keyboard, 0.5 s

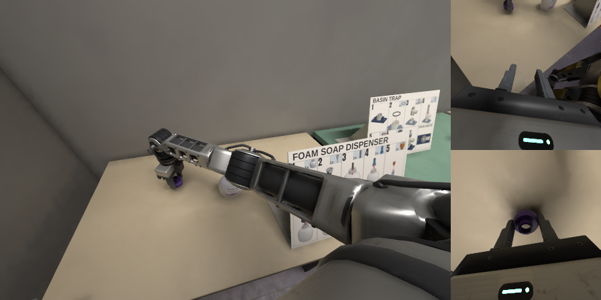R -201 499 380, 0 100 0, 26 0 96, 48. L -324 379 -1, 45 63 63, 81 0 -58, 39. Base. Head -25 41. Camera 526, 0 66 75, 100 0 0

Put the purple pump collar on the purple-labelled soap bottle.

R> d9 r110 w6 k1 q34 l1 x3 L> d52 f14 w86 i7 e11 l5 z41
